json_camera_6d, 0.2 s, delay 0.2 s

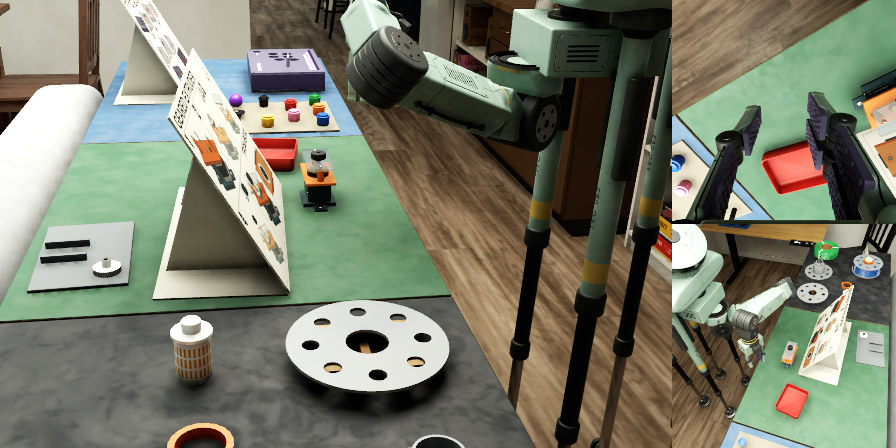R 55 -261 1500, -1 91 42, -36 39 -85, 42. Base. Camera 549, 1 -91 -41
{"arm": {"position": [0.055, -0.261, 1.500], "rotation": [0.932, 0.164, -0.322, -0.361, 0.387, -0.849], "gripper": 0.042}, "base": [0.000, 0.000, 0.000]}

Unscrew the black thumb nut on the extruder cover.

{"arm": {"position": [0.012, -0.222, 1.417], "rotation": [0.874, 0.212, -0.438, -0.487, 0.357, -0.797], "gripper": 0.042}, "base": [0.000, 0.000, 0.000]}
